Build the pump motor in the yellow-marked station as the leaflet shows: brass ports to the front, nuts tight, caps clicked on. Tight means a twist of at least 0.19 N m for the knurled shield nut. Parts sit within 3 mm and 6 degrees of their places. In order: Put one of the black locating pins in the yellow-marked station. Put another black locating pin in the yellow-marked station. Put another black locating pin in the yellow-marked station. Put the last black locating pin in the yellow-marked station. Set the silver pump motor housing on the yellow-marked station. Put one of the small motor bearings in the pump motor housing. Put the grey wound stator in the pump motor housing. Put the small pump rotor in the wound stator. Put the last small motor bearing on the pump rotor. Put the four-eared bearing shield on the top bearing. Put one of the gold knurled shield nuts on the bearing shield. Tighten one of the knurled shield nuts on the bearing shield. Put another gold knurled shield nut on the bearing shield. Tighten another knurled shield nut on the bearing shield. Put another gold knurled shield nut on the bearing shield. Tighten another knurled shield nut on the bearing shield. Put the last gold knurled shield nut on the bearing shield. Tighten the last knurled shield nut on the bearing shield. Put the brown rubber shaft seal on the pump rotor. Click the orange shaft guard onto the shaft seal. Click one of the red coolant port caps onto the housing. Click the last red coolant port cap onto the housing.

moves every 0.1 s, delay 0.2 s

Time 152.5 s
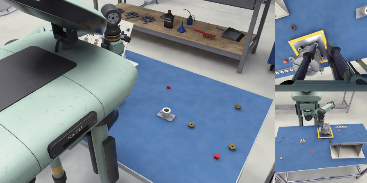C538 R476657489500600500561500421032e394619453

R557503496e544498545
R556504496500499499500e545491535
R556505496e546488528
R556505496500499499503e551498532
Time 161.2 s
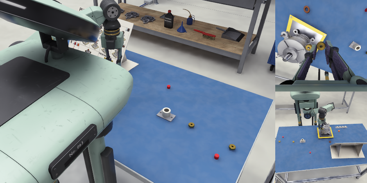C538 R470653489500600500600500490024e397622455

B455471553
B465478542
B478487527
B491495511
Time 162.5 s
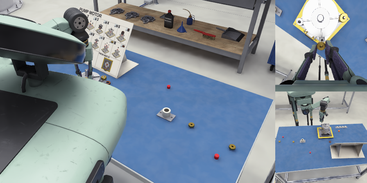C538 R446653466500600500600500510024e379622414

hold
hold
hold
hold
hold
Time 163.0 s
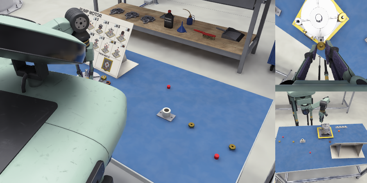C538 R447653466500600500600500510024e379622414

hold
R501500501
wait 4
R499502500
R499504500
R499505500
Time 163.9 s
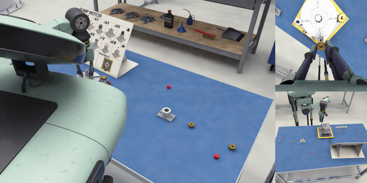C538 R447653466500600500600500510024e380622415

R499506500
R500506500
R500506500
R500505500
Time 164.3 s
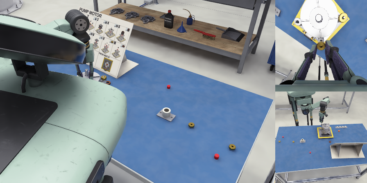C538 R447655466500600500600500510024e379623414

R500505500
R500505500
R500505500
R500505500
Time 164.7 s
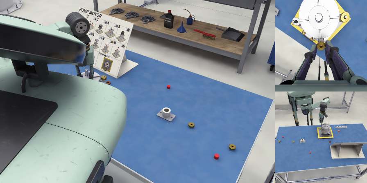C538 R447657466500600500600500510024e379624414

R500506500
R500506500
R500506500
R500506500
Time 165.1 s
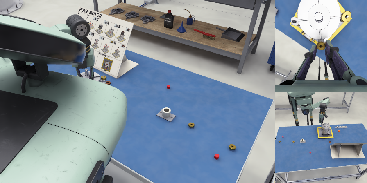C538 R447659466500600500600500510024e378625414

R500506500
R500505500
R500505500
hold
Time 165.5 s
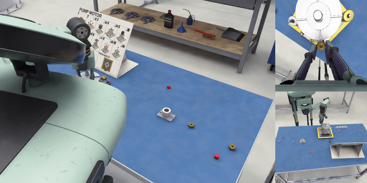C538 R447662466500600500600500510024e378626414

hold
hold
R500500501
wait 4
R499500501500510500500
R499500501500519500500e500501500
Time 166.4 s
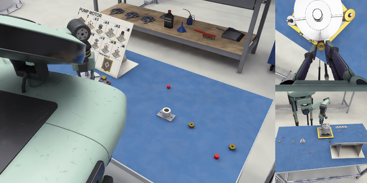C538 R447663466500600500600500510024e377627414

R498500501500524500500e500495496
R498500501501524500500
R499500502501524500500e499503501
R499500502500522500500e501494497
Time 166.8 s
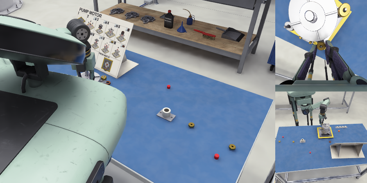C538 R447663466500600500599500489024e377626414

R499500502500514500500
R500500501501506500515
R500500501501501500506
hold
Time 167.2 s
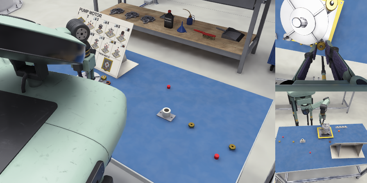C538 R446663466500600499592499461024e377625413

hold
R500499500
R500493500
R500486500500499500496
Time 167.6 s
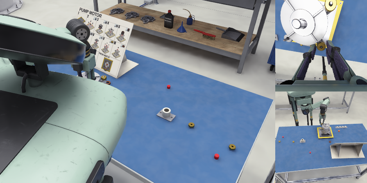C538 R447663467500600500592500460030e377625413

R502487498500492500500
R504492496500483500494
R505497494500471500500e503488494
R505499494499462500494e501495498
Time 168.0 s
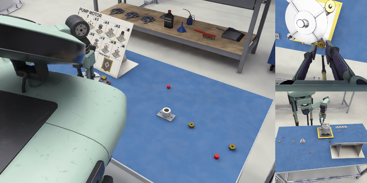C538 R447659467500600500593500464026e378623413

R505500494500457500500e500500501
R505500495500456500495e500499499
R504500495500455500500e500500500
R504500495499454499495e500498498
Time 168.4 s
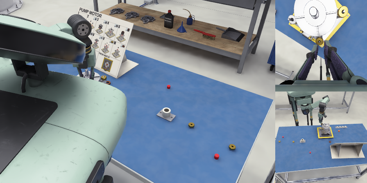C538 R449658464500600500599500513017e379620412

R505500495500455499500e500502502
R505500494500455500497e500501501
R505500494500457500500e500503503
R505501495499460500495e500501502
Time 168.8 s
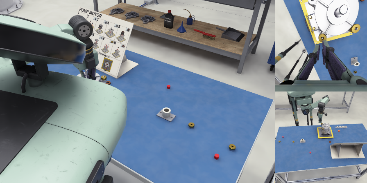C538 R451658462500600500572500570007e379619411

R504505495499469500500
R504509496500481500500
R502513497500491500500e498502498
R500516499
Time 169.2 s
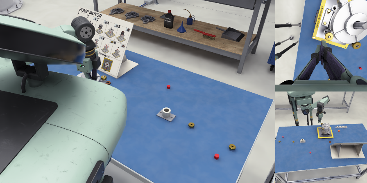C538 R453659460500600500525500597000e379619412

R495512504
R491504508
R490500508
R491500506
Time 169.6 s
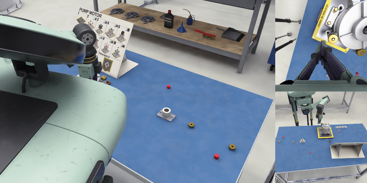C538 R453664460500600500517500599000e378621411

R494500504
hold
hold
R500500502
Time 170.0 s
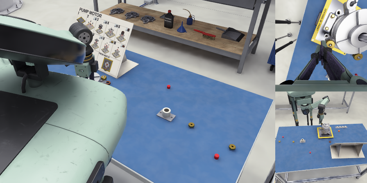C538 R449664461500600499517501599000e378622410

hold
hold
R486500505
R473500507
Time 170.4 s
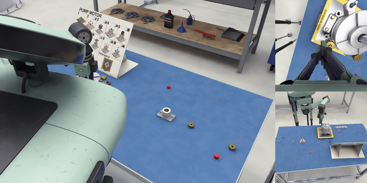C538 R449664462500600499517501599000e377622410

R471500507
R482500503501499500500
R504500498
R525500494
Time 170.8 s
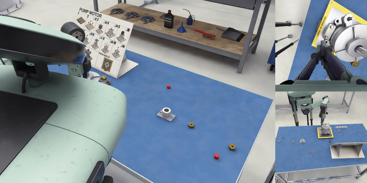C538 R441664463500600499517501598000e375625406

R536500493e513490520
R534500495
R518500499
R496500504
